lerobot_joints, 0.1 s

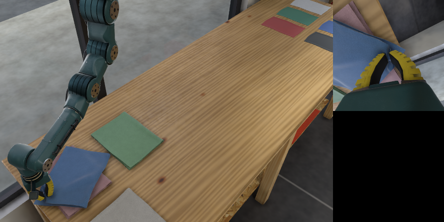R joints 70 10 44 28 0 -83 -54, 104 -445 24, 0 2 -100, -26 -96 -2, 6. Torso joints 493. Base. Camera 837 -583 1026, -48 53 -70, 74 67 -1
{"j1.pos": 69.5, "j2.pos": 10.1, "j3.pos": 43.6, "j4.pos": 28.3, "j5.pos": 0.3, "j6.pos": -82.8, "j7.pos": -54.4, "grip.pos": 6, "t1.pos": 492.9, "forward.pos": 0.0, "left.pos": 0.0, "turn_left.pos": 0.0}

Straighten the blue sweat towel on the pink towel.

{"j1.pos": 70.1, "j2.pos": 12.3, "j3.pos": 41.9, "j4.pos": 27.1, "j5.pos": 0.3, "j6.pos": -81.8, "j7.pos": -54.9, "grip.pos": 8, "t1.pos": 492.9, "forward.pos": 0.0, "left.pos": 0.1, "turn_left.pos": 0.0}
